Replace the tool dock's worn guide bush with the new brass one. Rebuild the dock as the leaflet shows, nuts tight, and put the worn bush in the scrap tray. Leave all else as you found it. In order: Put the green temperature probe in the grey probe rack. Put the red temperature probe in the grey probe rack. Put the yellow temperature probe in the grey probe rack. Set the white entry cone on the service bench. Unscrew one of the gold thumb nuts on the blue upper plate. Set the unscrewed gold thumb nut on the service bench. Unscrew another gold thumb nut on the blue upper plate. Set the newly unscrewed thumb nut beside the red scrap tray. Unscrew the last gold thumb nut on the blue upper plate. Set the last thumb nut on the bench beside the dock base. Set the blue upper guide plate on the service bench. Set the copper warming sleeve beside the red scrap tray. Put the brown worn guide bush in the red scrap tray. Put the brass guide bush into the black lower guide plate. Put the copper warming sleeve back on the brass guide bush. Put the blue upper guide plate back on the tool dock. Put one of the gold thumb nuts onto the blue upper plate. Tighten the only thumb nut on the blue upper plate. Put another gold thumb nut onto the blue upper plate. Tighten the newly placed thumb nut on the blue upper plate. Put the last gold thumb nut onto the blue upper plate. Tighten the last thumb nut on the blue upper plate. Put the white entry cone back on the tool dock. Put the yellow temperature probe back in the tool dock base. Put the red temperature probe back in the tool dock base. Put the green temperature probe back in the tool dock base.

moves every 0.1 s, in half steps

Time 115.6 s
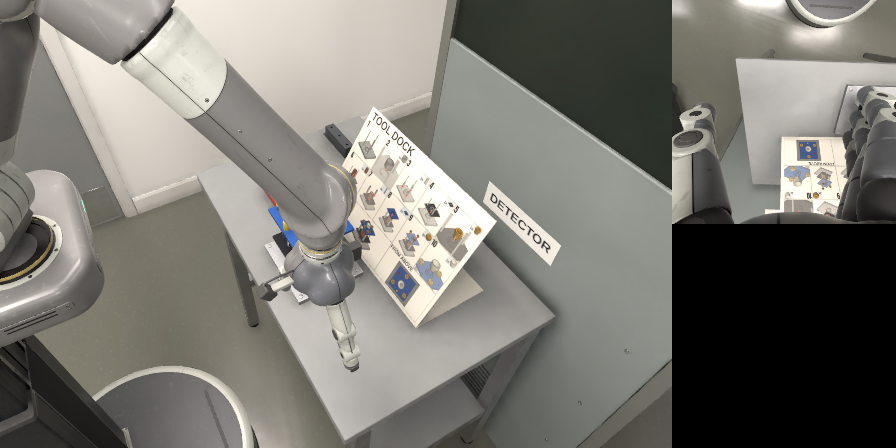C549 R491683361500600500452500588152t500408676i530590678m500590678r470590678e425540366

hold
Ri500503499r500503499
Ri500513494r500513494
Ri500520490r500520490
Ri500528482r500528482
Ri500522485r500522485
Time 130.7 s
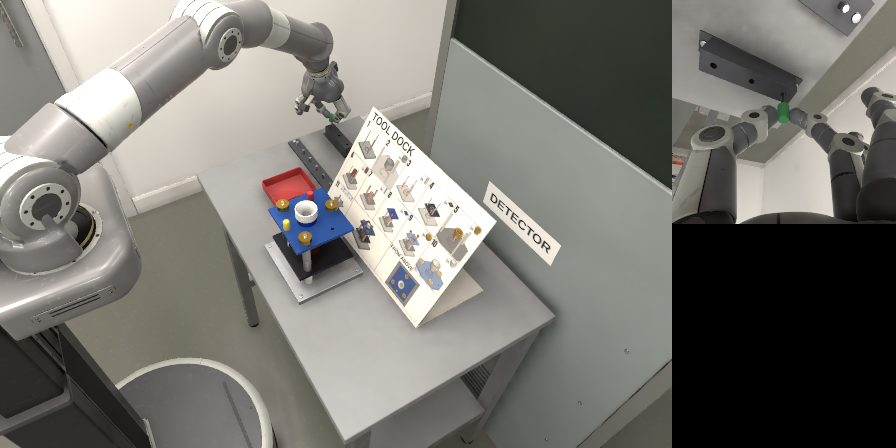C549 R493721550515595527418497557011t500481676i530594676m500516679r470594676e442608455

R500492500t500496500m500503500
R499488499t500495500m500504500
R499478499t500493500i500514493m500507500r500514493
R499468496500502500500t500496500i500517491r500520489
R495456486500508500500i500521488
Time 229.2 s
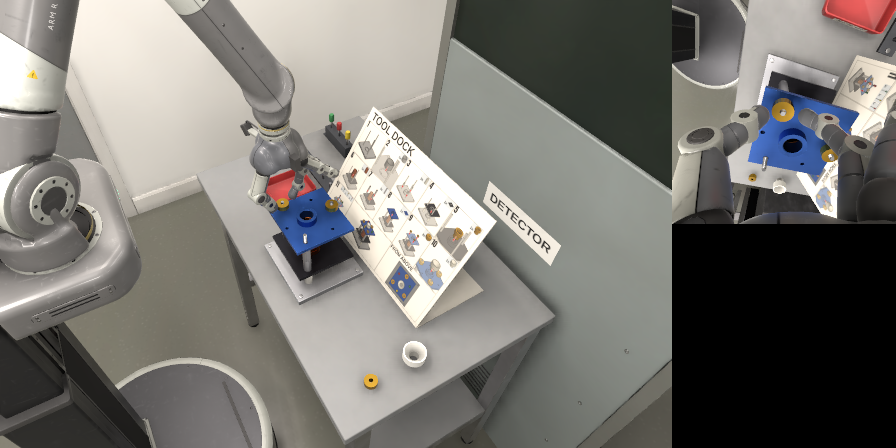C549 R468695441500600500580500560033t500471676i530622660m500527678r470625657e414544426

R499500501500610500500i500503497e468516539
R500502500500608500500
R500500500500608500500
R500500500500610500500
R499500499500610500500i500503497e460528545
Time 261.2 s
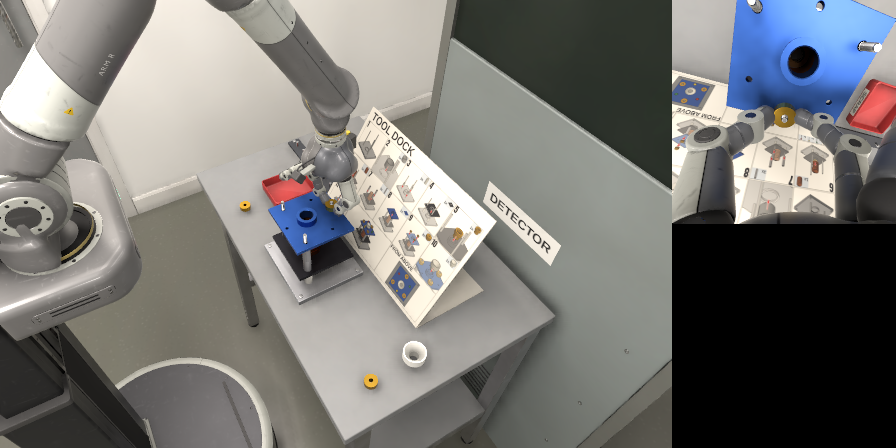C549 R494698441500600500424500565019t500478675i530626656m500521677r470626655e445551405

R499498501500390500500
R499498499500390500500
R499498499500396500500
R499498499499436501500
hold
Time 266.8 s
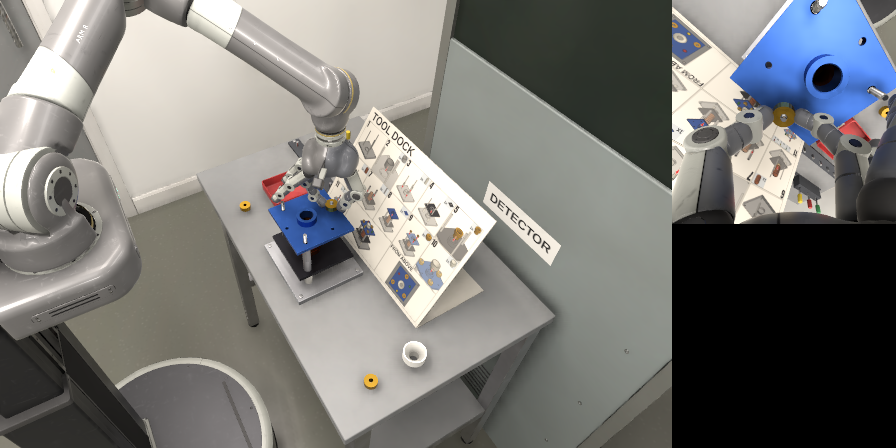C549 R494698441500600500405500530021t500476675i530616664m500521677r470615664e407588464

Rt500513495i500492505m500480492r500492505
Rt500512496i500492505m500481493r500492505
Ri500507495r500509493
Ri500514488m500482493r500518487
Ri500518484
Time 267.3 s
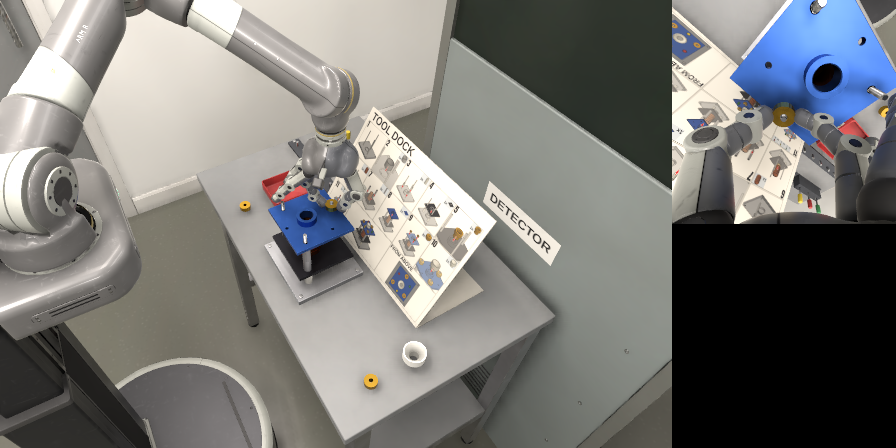C549 R494698441500600500405500531022t500476675i530619662m500521677r470616664e407588464

Ri500511490r500510492
Ri500502498
Ri500496504
hold
hold
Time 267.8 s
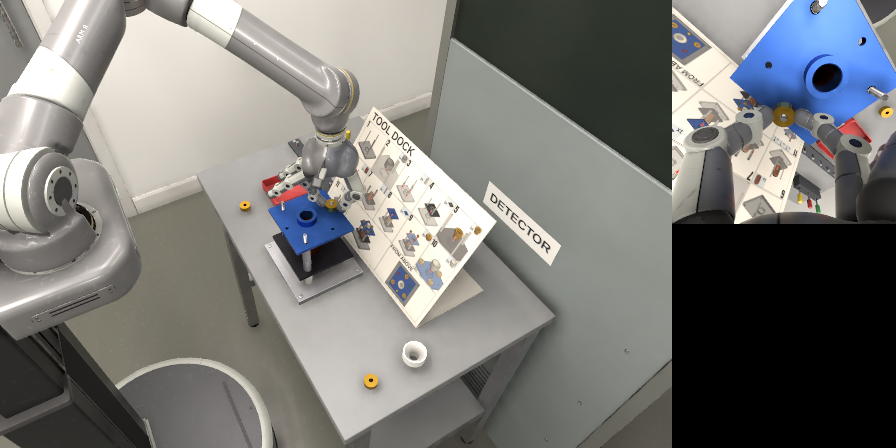C549 R494698441500600500405500530022t500476675i530627655m500521677r470626656e407588464

hold
hold
R500500497500454500500
R500500497500406500500
R500498497500390500500
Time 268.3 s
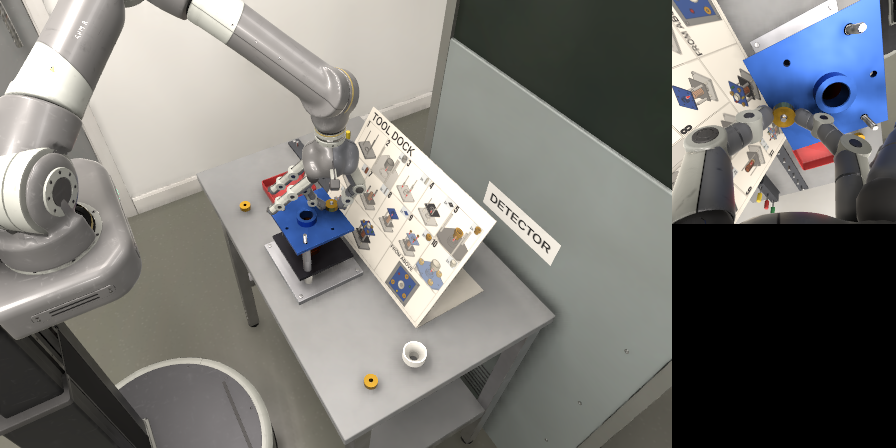C549 R494698441500600500401500485022t500476675i530626656m500521677r470626656e409582461

R501498499500390500500
R501498499500390500500
R501498499500390500500
R501498499500390500500
R501498499500390500500
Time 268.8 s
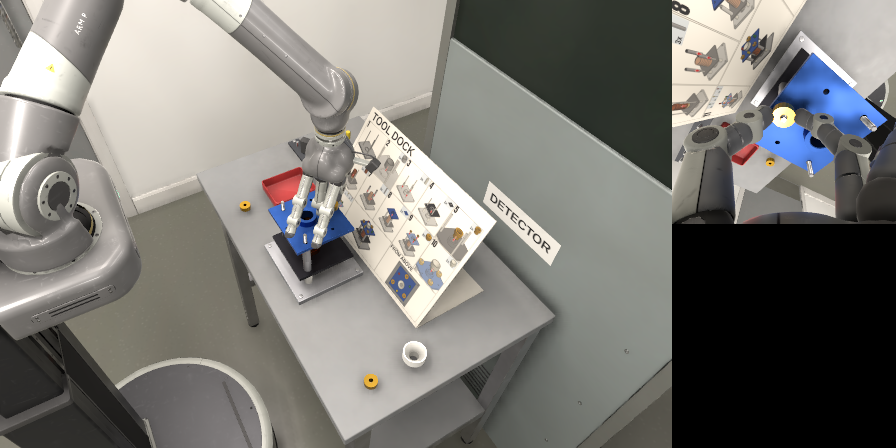C549 R494698441500600500466499406021t500476675i530626656m500521677r470626656e416568451

R503500500500390500500
R503500500500390500500
R503498500501390501500e527470458
R501500499501392501500
R500500500500392500500
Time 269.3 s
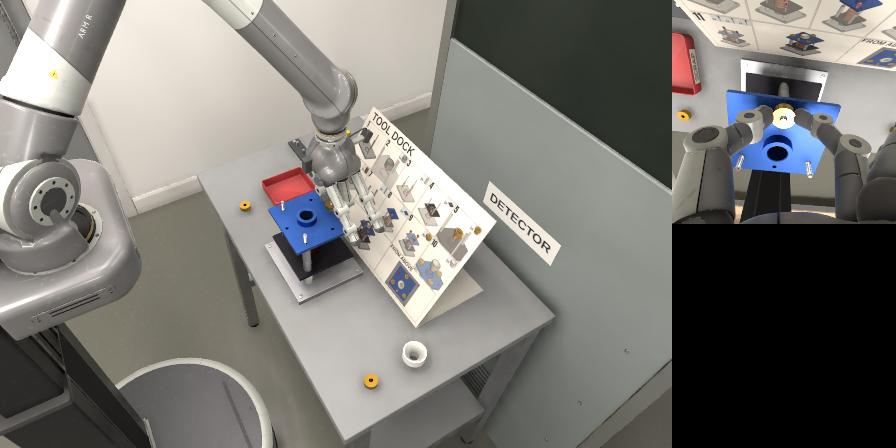C549 R494698441500600500565500424021t500476675i530626656m500520677r470626656e424559439

R500498500500390500500
R501498499501390501500
R501498499501390501500
R500498500500390500500
R500498500500392500500
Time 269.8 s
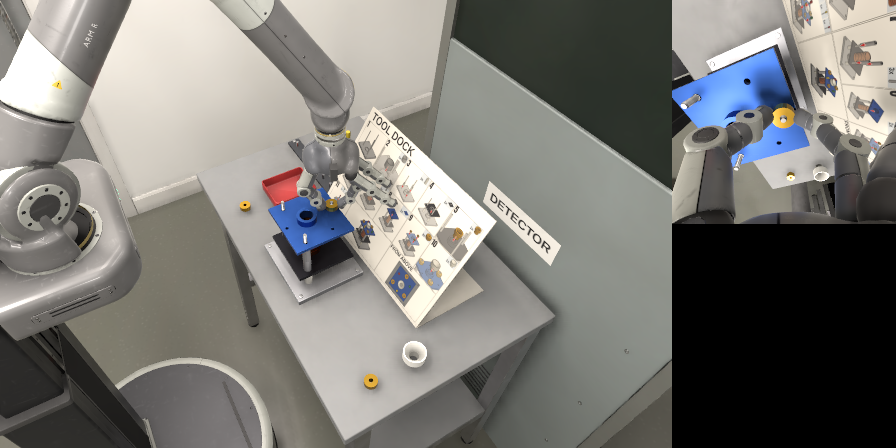C549 R494698441500600500599500510021t500476675i530626656m500520677r470626656e432553427

R500500500501392501500
R500500500501390501500
R500498500500390500500e521494467
R500498500500392500500
R500500500500390500500
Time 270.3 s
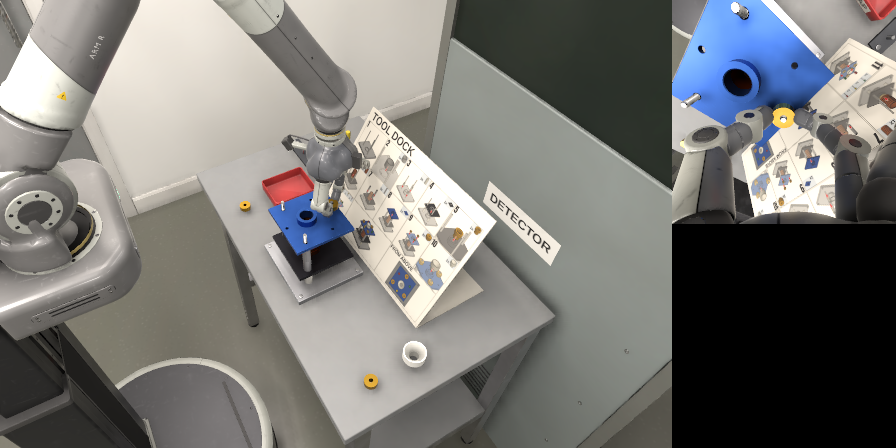C549 R494698441500600500529500596021t500476675i530626656m500520677r470626656e438551416

R501500499500390500500
R500498500500392500500
R500498500500390500500
R500500500500390500500e521502470
R500500500499390501500
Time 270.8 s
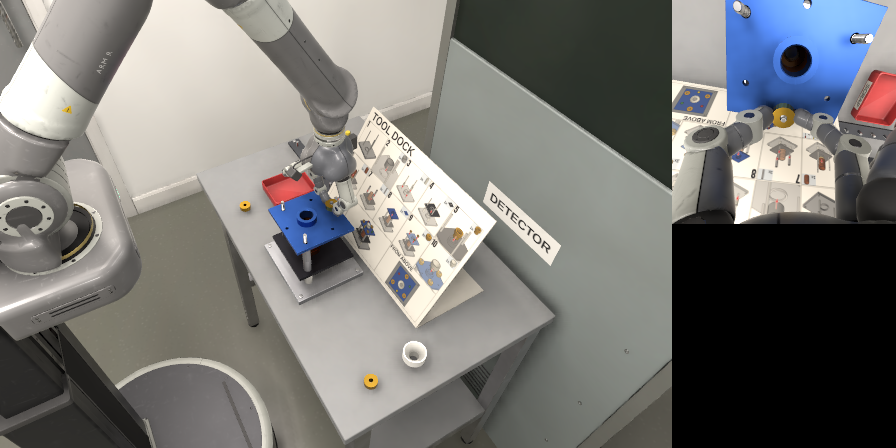C549 R494698441501600500430500572021t500476675i530626656m500521677r470626656e444550406

R500498500499390501500
R501498499501392501500
R501500499501392501500
R500500500500398500500
R500500500500438500500
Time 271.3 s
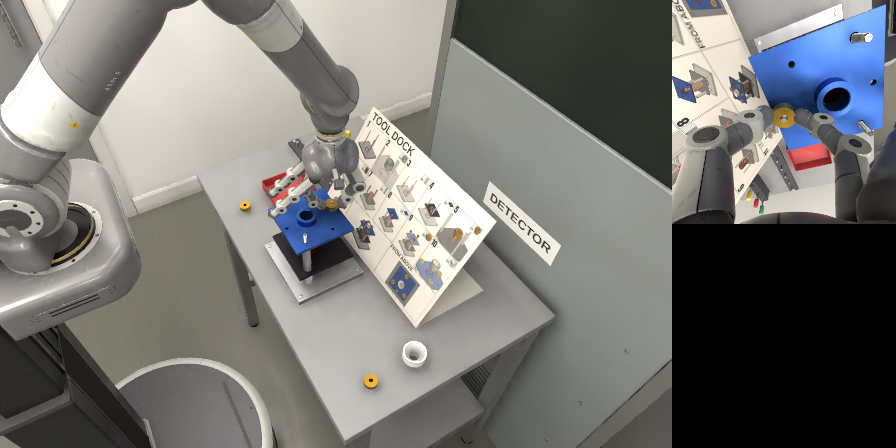C549 R494698441500600500402500481021t500477675i530626656m500521677r470626656e450552396

R500500500500480500500
hold
hold
R500498500t500506498m500491497
R500496500500510500500t500501500m500499500
R500490500500548500500t500498500m500501500e482490519
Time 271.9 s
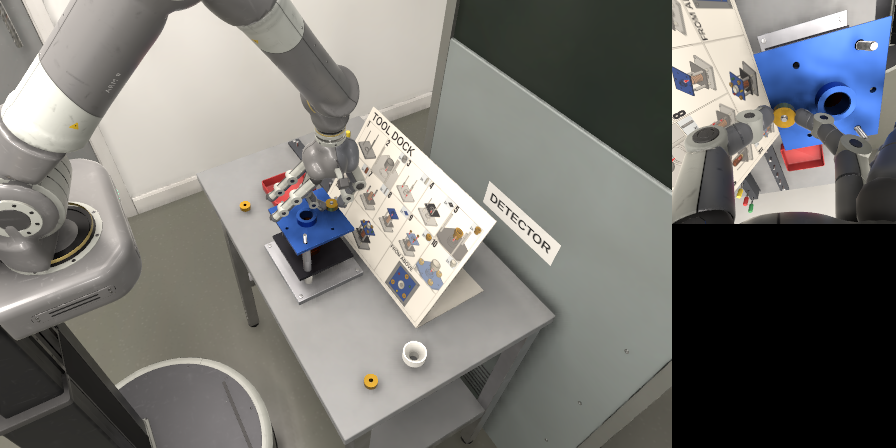C549 R494698441500600500402500478021t500477675i530626656m500522677r470626656e451552395

R500484500500590500500t500497500m500502500
R499486501500608500500t500496499m500502499
R499492501499612501500t500497500
R500496500499610501500t500497500m500502500
R500498500500610500500i500499501m500502501r500499501
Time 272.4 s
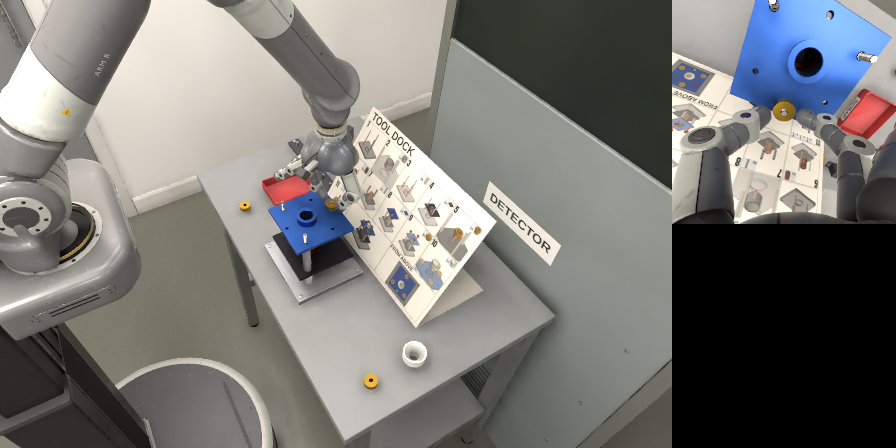C549 R494695441500600500429500570029t500472675i530626656m500525677r470626656e444549404

R499500499500610500500t500498501m500502501
R499500499500610500500
R500500500500610500500e475502540
R500500500500608500500m500501500
R500500500500608500500
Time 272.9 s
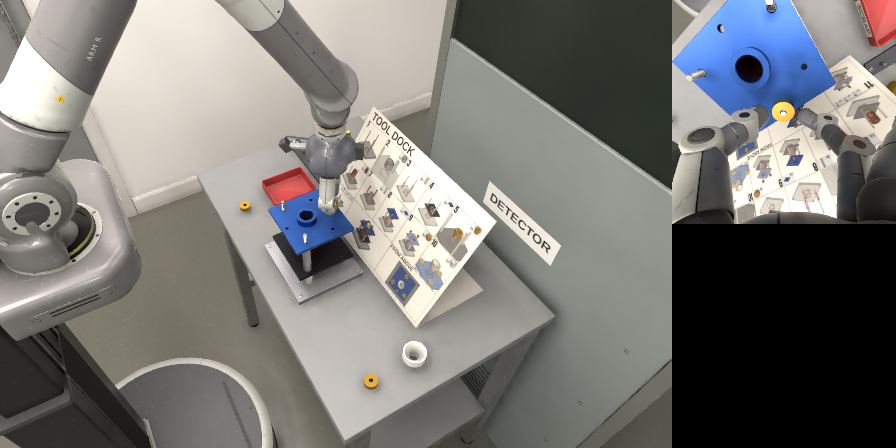C549 R494695441500600500527500596033t500470676i530625657m500527678r470625656e438549413

R501500499500610500500
R500500500499610501500
R499500501499610501500
R500500500499608499500
R500500497499608499500
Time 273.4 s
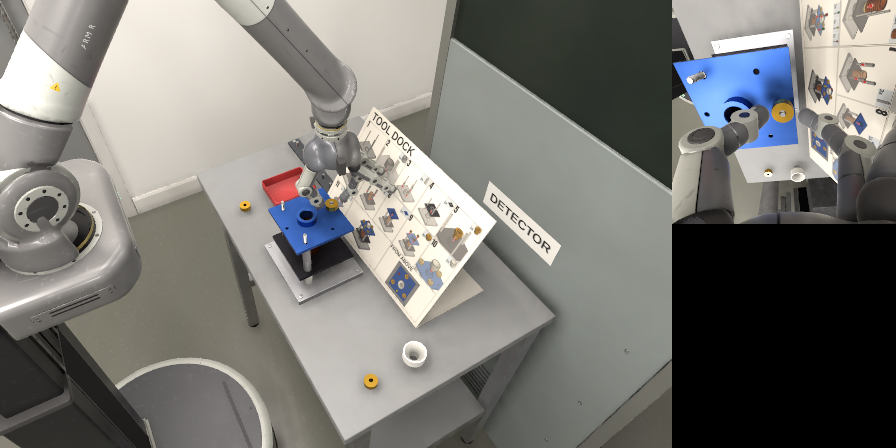C549 R494695441500600500597500523033t500470676i530625657m500527678r470625656e432551423

R499500499500610500500
R500500500500610500500e473516544
R500500500500610500500
R499500501500608500500
R499500499499608499500
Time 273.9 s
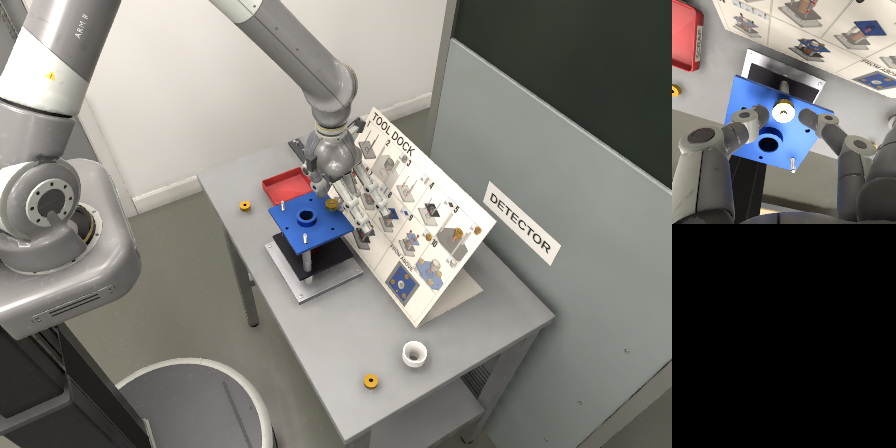C549 R494695441499600500575500433033t500470676i530625657m500528678r470625657e425555435

R500502497499610499500
R500502500500610500500
R500500500500610500500
R500500500500608500500e467540550
R499500501500608500500
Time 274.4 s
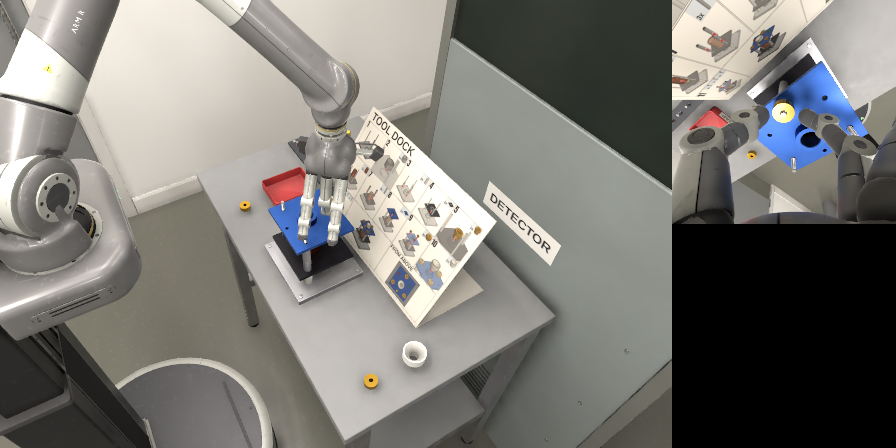C549 R494695440500600500468500405033t500470676i530625657m500528678r470625657e417564447

R499500501499608499500
R500502500499610499500
R500508500500610500500
R500512500500610500500
R500514500500608500500
